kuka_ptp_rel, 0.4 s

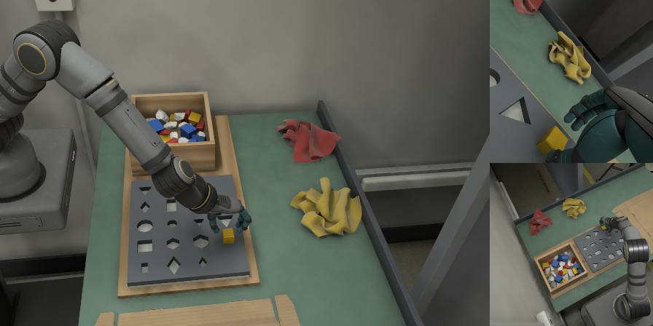R joints 18 34 -11 104 77 25 -96, 533 -169 73, 3 1 -100, 100 6 4, 37, tips 13 15 104, 18 64 105, 3 64 105. Torso joints 505. Base. Camera 421 -851 897, 15 72 -67, 99 -16 5

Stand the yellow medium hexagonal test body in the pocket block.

PTP_REL {A1 -2.42, A2 -3.57, A3 -1.15, A4 0.09, A5 -11.57, A6 12.74, A7 4.74}
GRIP(36.1)
